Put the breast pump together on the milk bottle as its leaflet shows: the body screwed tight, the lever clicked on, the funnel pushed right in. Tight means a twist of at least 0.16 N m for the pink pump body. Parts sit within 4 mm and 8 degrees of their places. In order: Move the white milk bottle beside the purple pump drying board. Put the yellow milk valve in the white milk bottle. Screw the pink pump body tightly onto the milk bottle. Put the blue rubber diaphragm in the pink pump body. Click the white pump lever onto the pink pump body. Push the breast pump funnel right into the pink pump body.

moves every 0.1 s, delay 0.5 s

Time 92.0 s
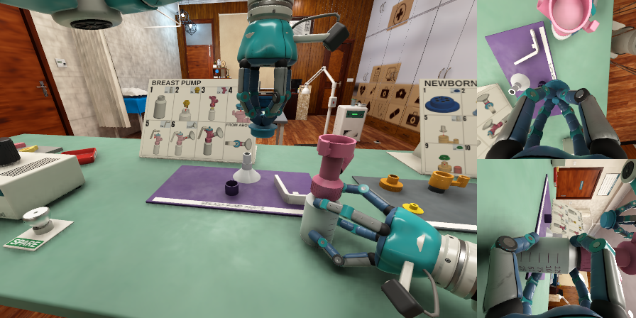C523 R537550312431506572548429552064t500457622i535500623m500535623r459500622e581547202 L514513326499600499543500410006t500509622i510500622m500489622r490500622e441469339 E536523

Ri478507493m508477492r519508496 L511508494500500500500
Ri477507493m508477492r519508496
Ri477507493m508477492r519508496
Ri477507492m508477492r519508496
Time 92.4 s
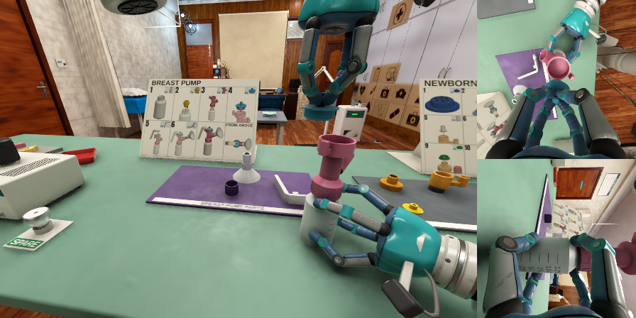C523 R537550312430506572548429552064t500457622i535500623m500535623r459500622e581547202 L531506316499600499549500413006t500509622i510500622m500489622r490500622e461464336 E536523

Ri477507492m508477492r519508496 L500499499501500499500
Ri477507493m508477492r519508496 L500500499504500497500
Ri477507493m508477492r519508496 L500501498507500495500
Ri477507493m508477492r519508496 L500502499506500496500
